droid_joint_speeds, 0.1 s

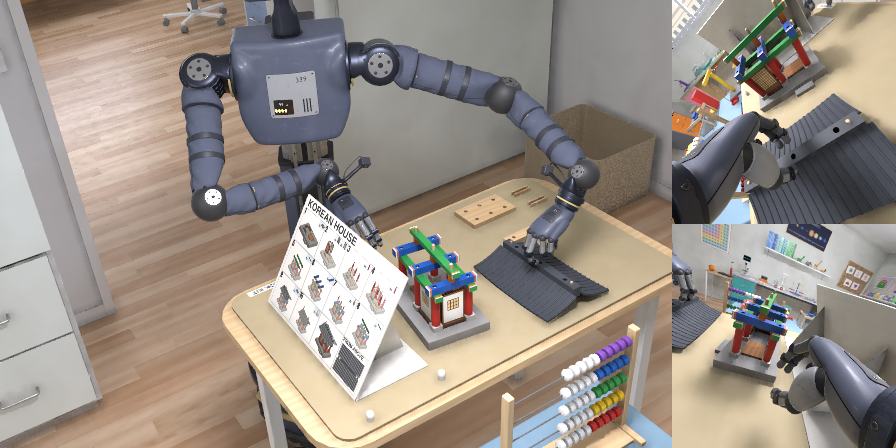R joints 49 2 -110 112 -16 -88 112, 328 171 119, 26 40 -88, 92 17 35, 31, tips 15 24 124, 24 70 126, 6 70 126, -10 40 66, -21 39 60. L joints 12 72 -23 59 118 -73 -97, 410 573 91, 0 0 -100, -48 87 0, 33, tips 15 -23 124, 23 -71 125, 6 -71 125, -10 -40 66, -22 -39 60. Torso joints 749. Base. Camera 1990 133 1263, -84 -3 -55, 3 100 -9

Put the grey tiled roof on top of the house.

[0.00, 0.00, 0.00, 0.00, 0.00, 0.00, 0.00, 0.67, 0.000, 0.000, 0.000, 0.000, 0.000, 0.000, 0.000, 0.000, 0.000, 0.000, 0.000, 0.000, 0.000, 0.000, 0.000, 0.01, -0.11, -0.02, -0.13, -0.06, 0.01, -0.10, 0.66, 0.000, 0.000, 0.000, 0.000, 0.000, 0.000, 0.000, 0.000, 0.000, 0.000, 0.000, 0.000, 0.000, 0.000, 0.000, 0.000, 0.000, 0.000, 0.00]
